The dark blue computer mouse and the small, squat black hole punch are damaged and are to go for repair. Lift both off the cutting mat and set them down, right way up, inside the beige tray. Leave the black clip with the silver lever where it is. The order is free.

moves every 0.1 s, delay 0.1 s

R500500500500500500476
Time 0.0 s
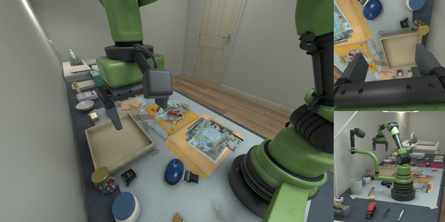C536 R488535298500600500422500438094

R503506500499503499500
R507516501496508497500
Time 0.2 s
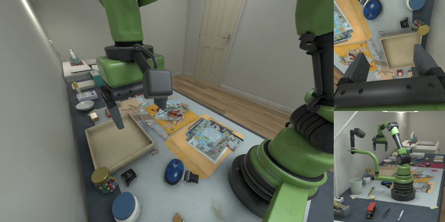C536 R488536298500600500421500438070

R511526501494514496500
R513532502492518495500
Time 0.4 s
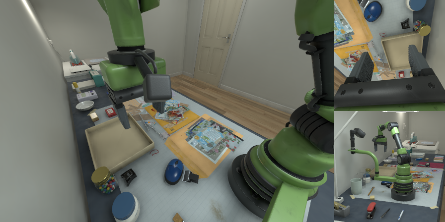C536 R489539298502600497418500443070

R515535502490521495500
R517536502489522495500
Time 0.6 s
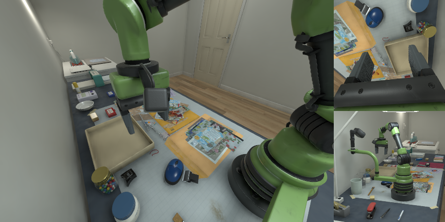C536 R491545299504600492412500452070

R518536501489522495500
R518534500489522496500
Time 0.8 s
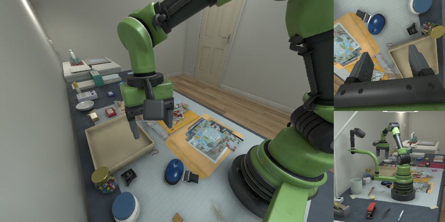C536 R494550299505599485407499463070

R517534500489521497500
R516534500489522497500
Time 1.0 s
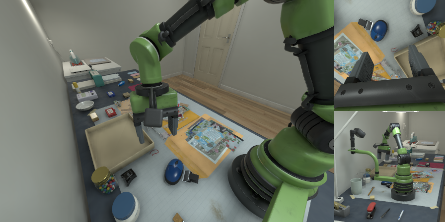C536 R497556299505597478403499475070

R515535500489522498500
R515535501489522498500
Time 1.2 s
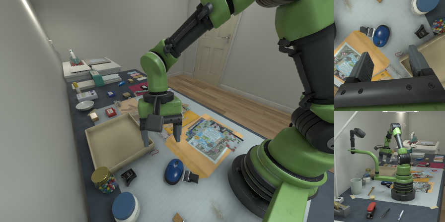C536 R499561299504596472401500486070

R515536501488521499500
R515536501488521500500
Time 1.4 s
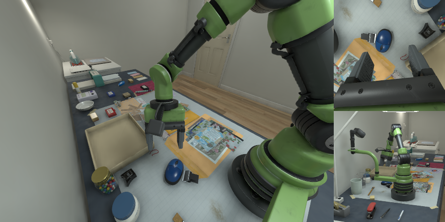C536 R502567299501594466400500498070

R514537500488522501500
R514536500489522502500
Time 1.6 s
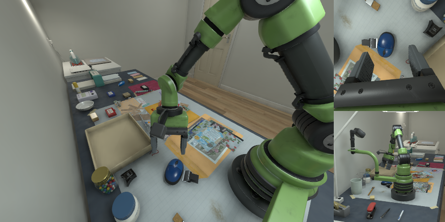C536 R504573299496591459400500510070

R512536501489522502500
R510536501489522503500
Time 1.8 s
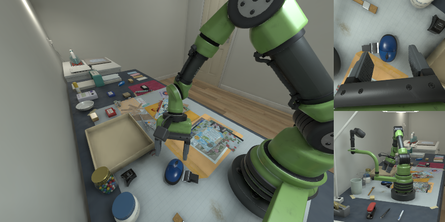C536 R506578299490588454402500522070

R507534501491520503500
R504531500493516503500
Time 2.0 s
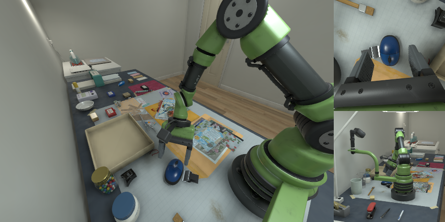C536 R507584299483585451406500533070

R502523499496511502500
R501514499
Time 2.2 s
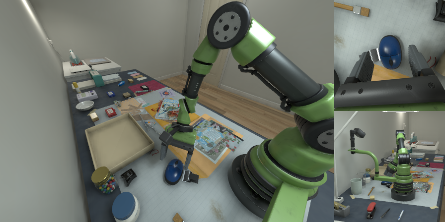C536 R508589299478583449408500540070

hold
hold
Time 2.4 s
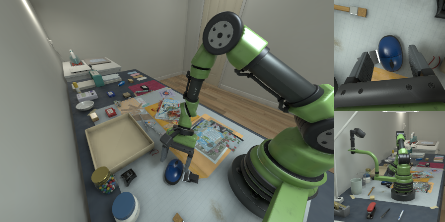C536 R508590299477583449409500541070

hold
hold
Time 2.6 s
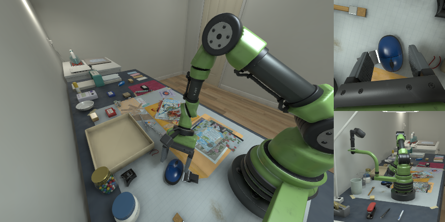C536 R508590299476583450409500542070

R498506498499500500500
R498513496
R497518494499499500500
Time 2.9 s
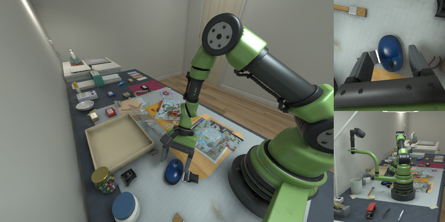C536 R507591298476583449409500542070

R497519494500499500500
R496516495
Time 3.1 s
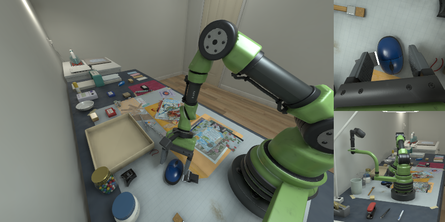C536 R507594298477583449409500541070

R496513496
R496509498
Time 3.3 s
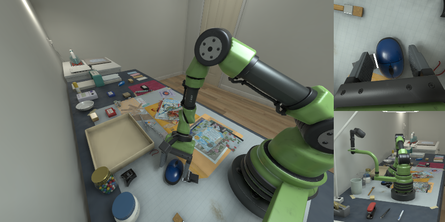C536 R506596297477583449409500541070

R496507499
hold
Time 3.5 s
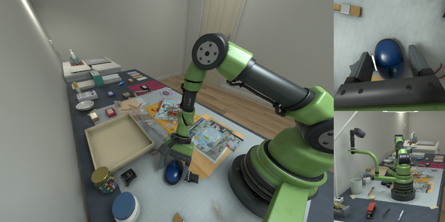C536 R506598296477583449409500541070

hold
hold
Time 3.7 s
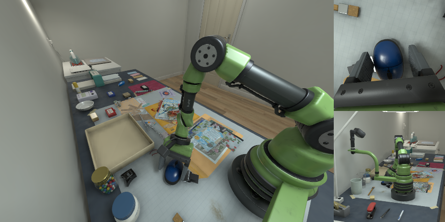C536 R505599296477583449409500541070

R500500500500500500481
hold
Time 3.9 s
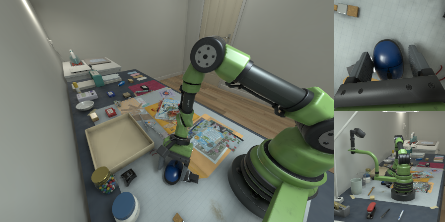C536 R505599296477583449409500541066

R500500500
hold
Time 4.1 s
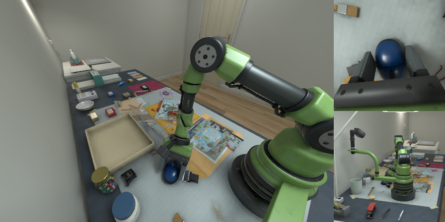C536 R505599296477583449409500541060

hold
R500495501
R501489503
R502479507
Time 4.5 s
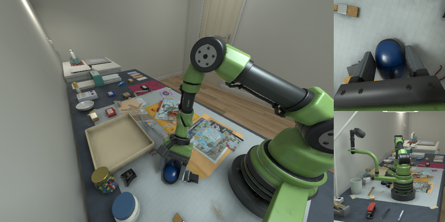C536 R505598297477583449409500541060

R502473509
R501477507
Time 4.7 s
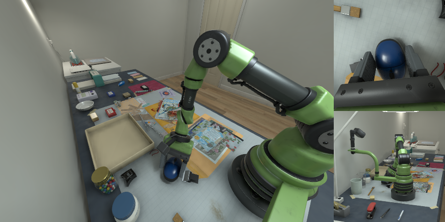C536 R506594298477583449409500541060

R501486504
hold
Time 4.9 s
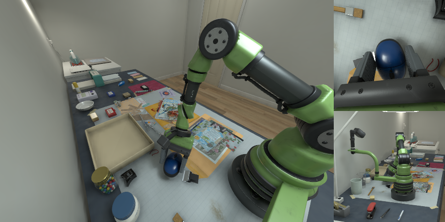C536 R506590299477583449409500541060

hold
hold
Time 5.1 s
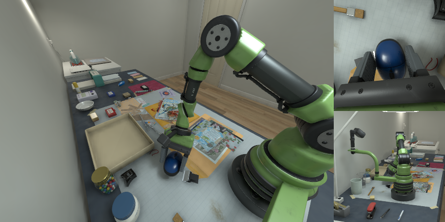C536 R506590299477583449409500541060

R487494506500504500500
R473489512500509500500
R457486517500516500500
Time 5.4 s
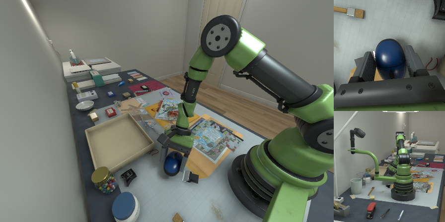C536 R504590300476583449410500543060

R447486518500521500500
R441487518500525501500
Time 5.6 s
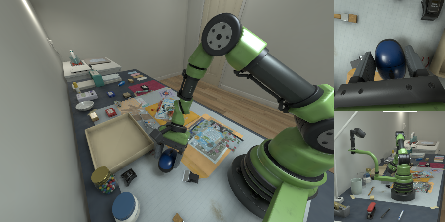C536 R498587302472583451413500550060

R439488518500526501500
R438489519500527501500
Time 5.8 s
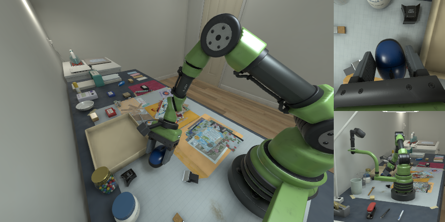C536 R488585305466583456421500561060

R439490520500527501500
R439492522500527501500
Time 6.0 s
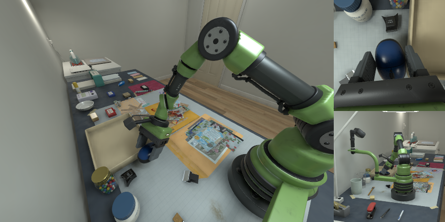C536 R479584308460583461430500572060

R440494523500527501500
R440499522500527501500
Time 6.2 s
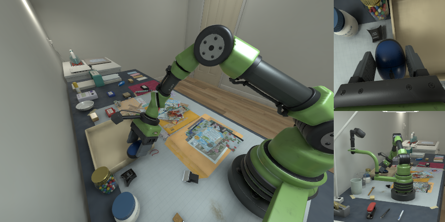C536 R469583311455583467441500581060

R442506520500526501500
R451518516500521501500
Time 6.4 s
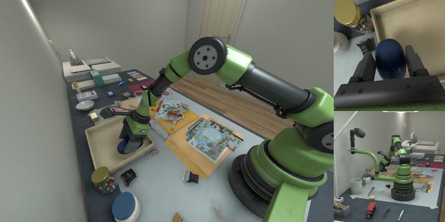C536 R460583315451583473453501588060

R462528511501515501500
R477533507501509501500
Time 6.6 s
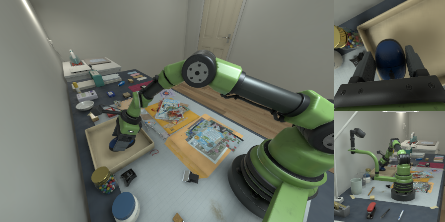C536 R452585317448583479464501593060

R488532503
R496527501500502500500
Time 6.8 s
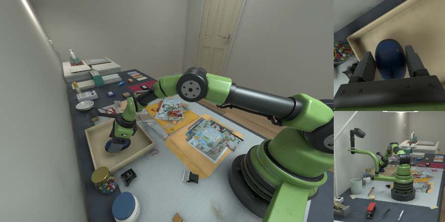C536 R448590318447583482468500595060

R499520500
R500513499
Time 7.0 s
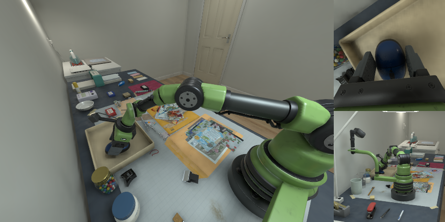C536 R448595318447583483469500595060

R500508499500500500517
hold
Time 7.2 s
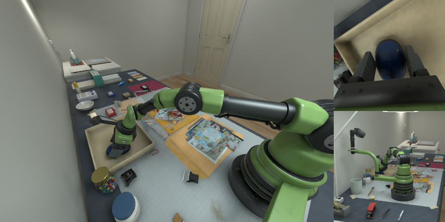C536 R448597318447583483469500595060

hold
hold
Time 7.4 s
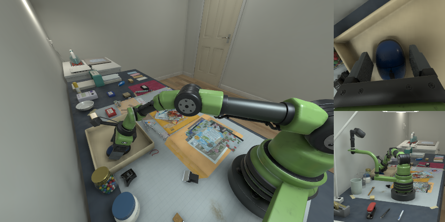C536 R448597318447583483469500595077

hold
hold
R501483500
